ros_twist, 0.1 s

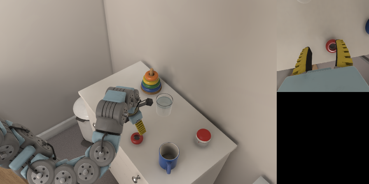R 286 -455 58, 7 -15 -99, -92 -39 0, 73. Base. Camera -307 -343 948, 65 -14 -74, -23 -97 -2

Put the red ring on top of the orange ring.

twist: {linear: {x: -0.077, y: 0.008, z: -0.042}, angular: {x: 0.00, y: 0.00, z: 0.00}}
gripper: {position: 0.072}
cmd_vel: {linear: {x: 0.000, y: 0.000}, angular: {z: 0.00}}
